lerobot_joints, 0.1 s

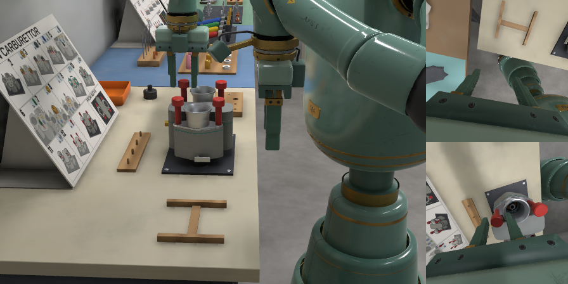R joints 98 45 -102 121 -123 96 -24, 390 -174 151, 0 0 -100, -94 34 0, 36. L joints 64 60 -56 138 134 -134 105, 325 246 193, 0 0 -100, -28 -96 0, 72. Torso joints 375. Base. Camera 590 1008 529, -20 -89 -40, -98 22 -1
{"right_j1.pos": 97.6, "right_j2.pos": 45.2, "right_j3.pos": -101.7, "right_j4.pos": 121.2, "right_j5.pos": -123.1, "right_j6.pos": 96.5, "right_j7.pos": -23.6, "right_grip.pos": 33, "left_j1.pos": 64.2, "left_j2.pos": 60.4, "left_j3.pos": -55.7, "left_j4.pos": 137.8, "left_j5.pos": 134.2, "left_j6.pos": -133.5, "left_j7.pos": 105.3, "left_grip.pos": 65, "t1.pos": 374.6, "forward.pos": 0.0, "left.pos": 0.0, "turn_left.pos": 0.0}

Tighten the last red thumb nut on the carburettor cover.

{"right_j1.pos": 100.6, "right_j2.pos": 44.9, "right_j3.pos": -105.1, "right_j4.pos": 121.2, "right_j5.pos": -120.7, "right_j6.pos": 93.6, "right_j7.pos": -48.8, "right_grip.pos": 33, "left_j1.pos": 64.2, "left_j2.pos": 60.5, "left_j3.pos": -55.6, "left_j4.pos": 137.8, "left_j5.pos": 134.2, "left_j6.pos": -133.5, "left_j7.pos": 105.2, "left_grip.pos": 65, "t1.pos": 374.6, "forward.pos": 0.0, "left.pos": 0.0, "turn_left.pos": 0.0}
